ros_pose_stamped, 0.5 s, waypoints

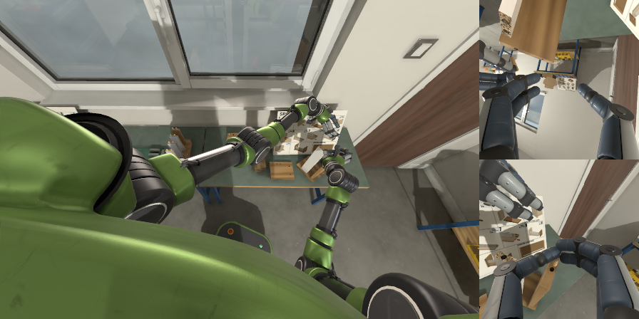R 645 -258 320, 88 -36 -30, -22 -89 41, 0, tips 0 -7 130, 12 4 129, -12 8 131. L 740 -215 342, -10 -83 -54, 99 -5 -11, 57, tips 0 37 145, 12 -37 146, -12 -37 146. Base. Camera 94 24 971, 43 19 -88, 40 -92 0
right_pose: {position: {x: 0.6450, y: -0.2575, z: 0.3196}, orientation: {x: 0.807, y: 0.026, z: 0.540, w: 0.238}}
right_gripper: {position: 0.0000}
right_thumb: {thumb_x: 0.0000, thumb_y: -0.0073, thumb_z: 0.1299}
right_index: {index_x: 0.0115, index_y: 0.0045, index_z: 0.1294}
right_middle: {middle_x: -0.0115, middle_y: 0.0076, middle_z: 0.1311}
left_pose: {position: {x: 0.7398, y: -0.2152, z: 0.3423}, orientation: {x: 0.617, y: 0.624, z: -0.379, w: 0.293}}
left_gripper: {position: 0.0573}
left_thumb: {thumb_x: 0.0000, thumb_y: 0.0374, thumb_z: 0.1451}
left_index: {index_x: 0.0115, index_y: -0.0368, index_z: 0.1464}
left_middle: {middle_x: -0.0115, middle_y: -0.0371, middle_z: 0.1464}
base: {forward: 0.0000, left: 0.0000, turn_left: 0.000}

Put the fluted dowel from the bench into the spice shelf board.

right_pose: {position: {x: 0.6346, y: -0.2539, z: 0.3101}, orientation: {x: 0.674, y: 0.049, z: 0.674, w: 0.300}}
right_thumb: {thumb_x: 0.0000, thumb_y: -0.0050, thumb_z: 0.1287}
right_index: {index_x: 0.0115, index_y: 0.0041, index_z: 0.1294}
right_middle: {middle_x: -0.0115, middle_y: 0.0041, middle_z: 0.1292}
left_pose: {position: {x: 0.7409, y: -0.2162, z: 0.3418}, orientation: {x: 0.617, y: 0.627, z: -0.376, w: 0.291}}
left_gripper: {position: 0.0572}
left_thumb: {thumb_x: 0.0000, thumb_y: 0.0376, thumb_z: 0.1451}
left_index: {index_x: 0.0115, index_y: -0.0365, index_z: 0.1465}
left_middle: {middle_x: -0.0115, middle_y: -0.0364, middle_z: 0.1464}
base: {forward: 0.0001, left: -0.0005, turn_left: 0.000}
